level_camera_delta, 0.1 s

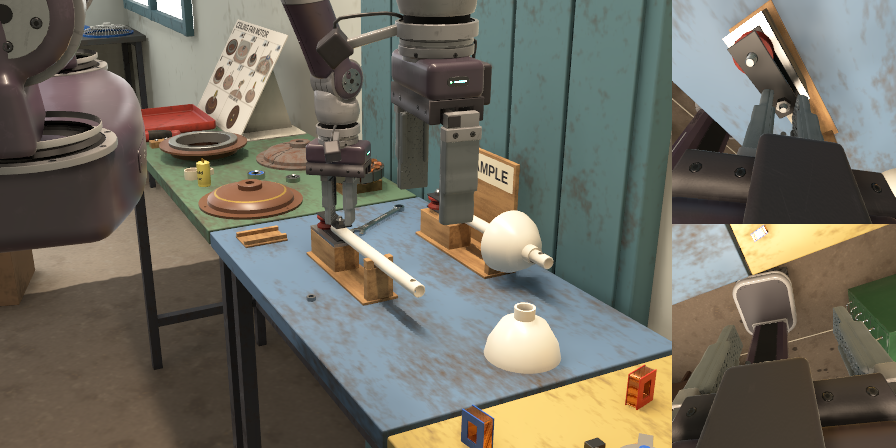R 83 235 712, 0 100 0, 27 0 -96, 94. L -3 456 1266, 0 100 -1, 96 0 -29, 22. Camera 1368, -1 35 94, 100 2 0

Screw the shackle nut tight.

R500500500500500500500 L500500500500500500497
